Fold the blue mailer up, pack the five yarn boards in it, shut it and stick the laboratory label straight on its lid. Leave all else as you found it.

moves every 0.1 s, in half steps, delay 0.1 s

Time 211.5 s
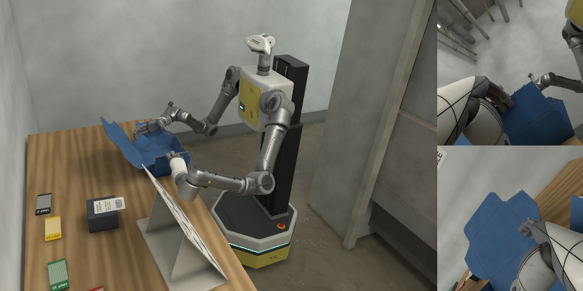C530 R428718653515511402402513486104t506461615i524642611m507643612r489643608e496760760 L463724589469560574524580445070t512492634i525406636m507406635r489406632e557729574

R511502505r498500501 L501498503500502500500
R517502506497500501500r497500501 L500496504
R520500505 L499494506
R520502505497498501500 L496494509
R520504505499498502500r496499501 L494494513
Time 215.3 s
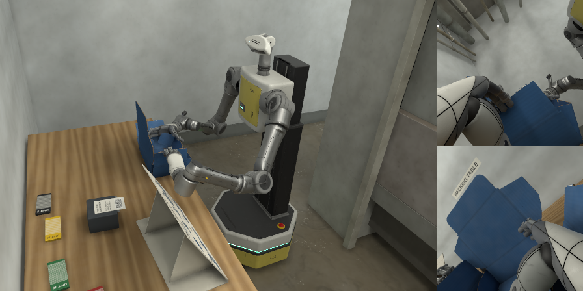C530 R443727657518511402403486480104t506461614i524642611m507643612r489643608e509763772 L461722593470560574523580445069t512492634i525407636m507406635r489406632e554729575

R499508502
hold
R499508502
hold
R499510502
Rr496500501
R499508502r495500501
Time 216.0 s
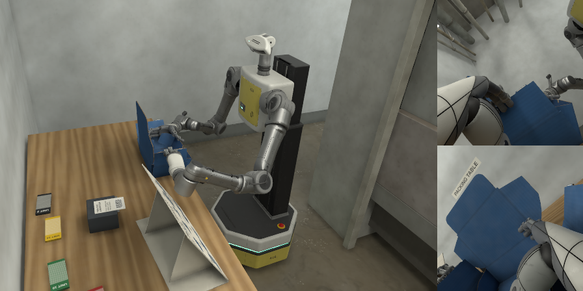C530 R443727657518511402403487480104t506461614i524642611m507643612r490643608e509763773 L461722593470560574523580445069t512492634i525407636m507406635r489406632e554729575

hold
hold
R494506504497502496500i500498502m500497502r496498503
R489506504498506495500t500503502i500496505m500494505r498494505
R491506505m500495505r498495505
Ri500496504
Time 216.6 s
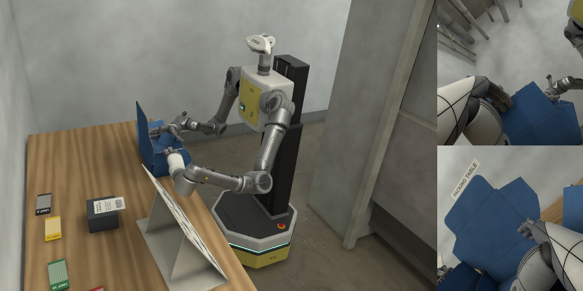C530 R442727658517511402402487482104t506461614i524640614m507640615r491641611e510764771 L461722593470560574523580445069t512492634i525407636m507406635r489406632e554729575

Rt500501500i500499500m499500500
Rt499509506i500495503m500497501r497499501
Rt498516510i500491505m500494502
R495506502499502497500t497524513i500486507m500491503r497494505
R491504500499506497500t497526513i500486506m500491504
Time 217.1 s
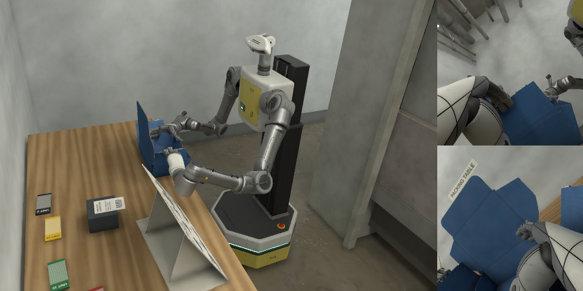C530 R442727658516510402402488483104t506466618i524633619m507635618r492638614e511764771 L461722593470560574523580445069t512492634i525407636m507406635r489406632e554729575

R489506499499508497500t497525511i500489505m500493504
Rt497518508i500494504m500496504r497498502
Rt497510503r496495505
Rt496503500i500500501m499498502r496494505
Rt496498499i500501501m499498502r496492506
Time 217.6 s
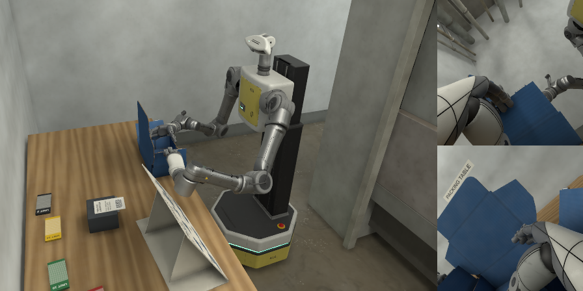C530 R440727658513511401402490486104t509493633i524617627m507625624r493631619e512765768 L460722593470560574524580445069t512492634i525407636m507406635r489406632e554729575

Rt497493498i500504501m499499503r496492506 L499496506
R502504501498500499500t497490497i500505500m500501502 L498496510
R503506499t498489496i500504499r496497502 L497496516
R503508499496498498500t498493496i500505497m500504498r496497501 L495496520
R503508499496498498500t500504500i500494504m499493505r496491505 L494494522
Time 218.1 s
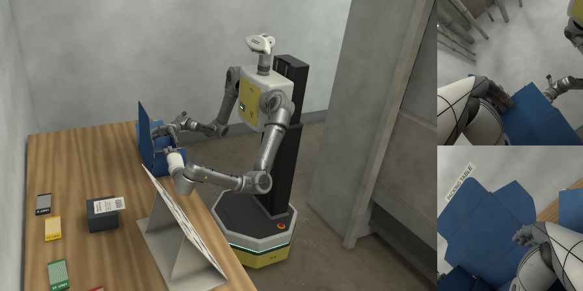C530 R440727658512511401402487487104t508481630i524622628m507624627r493627624e513765768 L460721595470560574523580444069t512492634i525407636m507406635r489406632e554730576

Ri500493505r496487507 L492494523
R501508498499500497500t500504501m500493505r496488507 L492496523e499502502
Rt500501500i500499501 L492498523499498502500
L492498521
L492498523
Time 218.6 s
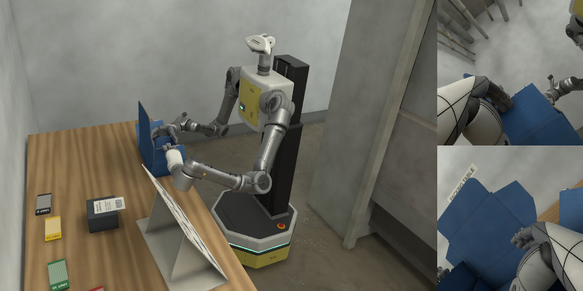C530 R440727658512510401402485487104t508483629i524617632m507618632r493619629e513765768 L458720600469560574524580444069t512492634i525407636m507406635r489406632e554731577

R502506501m499501500 L491500524i500498500
Rt500500499 L493502525
L493502523
L494502522498500499500
L494506522
